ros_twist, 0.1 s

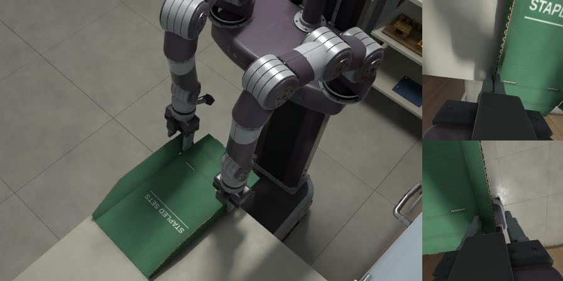R 333 -131 888, 10 -1 -100, -9 -100 0, 54. L 402 117 893, 0 0 -100, -9 -100 0, 7. Base. Camera 964 441 2192, -44 -32 -84, -65 76 5

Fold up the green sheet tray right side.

right_twist: {linear: {x: 0.063, y: -0.007, z: 0.009}, angular: {x: 0.00, y: 0.12, z: 0.01}}
right_gripper: {position: 0.054}
left_twist: {linear: {x: 0.000, y: 0.000, z: 0.000}, angular: {x: 0.00, y: 0.00, z: 0.00}}
left_gripper: {position: 0.004}
cmd_vel: {linear: {x: 0.000, y: 0.000}, angular: {z: 0.00}}
